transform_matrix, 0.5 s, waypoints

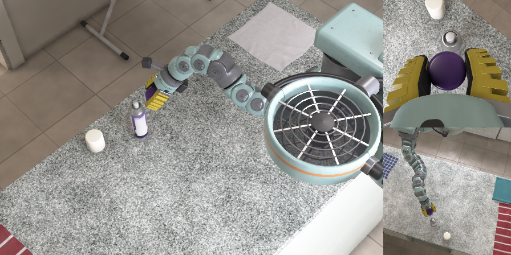R 687 287 195, 41 46 -79, 75 -66 0, 44. Camera -265 968 1655, 44 -38 -81, -70 -72 -4
matrix: 0.520 0.750 0.408 0.687 0.589 -0.661 0.465 0.287 0.618 -0.002 -0.786 0.195; gripper: 0.044

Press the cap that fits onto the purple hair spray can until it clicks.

matrix: 0.515 0.757 0.402 0.726 0.595 -0.654 0.468 0.321 0.617 -0.002 -0.787 0.181; gripper: 0.031
